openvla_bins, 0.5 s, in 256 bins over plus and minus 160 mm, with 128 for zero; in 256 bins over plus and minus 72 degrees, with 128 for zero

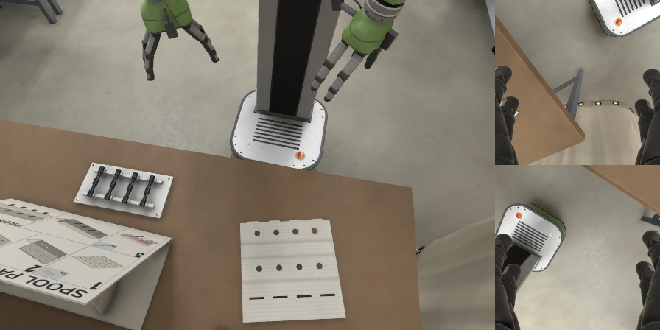R -150 -234 676, 7 54 84, -94 31 -12, 126, tips 18 -74 147, 18 74 147, -18 74 147, -18 -74 147. L 208 -198 651, -13 45 88, 71 -58 40, 126, tips 18 74 147, 18 -74 147, -18 -74 147, -18 74 147. Base. Camera 692, -1 -45 -89

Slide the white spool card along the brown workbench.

129 129 128 128 128 128 255 128 128 128 128 128 128 128 128 128 128 128 128 129 129 128 128 128 128 255 128 128 128 128 128 128 128 128 128 128 128 128 213 163 142
